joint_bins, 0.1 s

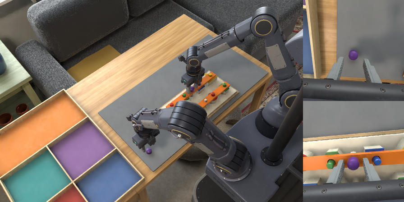R joints -31 43 -3 96 -19 52 41, 446 -7 79, 0 1 -100, 0 -100 -1, 42. L joints 19 15 -4 116 -26 44 -4, 361 354 68, 0 -1 -100, 0 -100 1, 44. Torso joints 431. Base. Camera -159 672 1233, 48 -34 -81, -65 -75 -7

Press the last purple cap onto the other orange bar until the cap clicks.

128 127 128 128 128 129 128 97 128 128 128 128 128 128 128 101 128 128 128 128
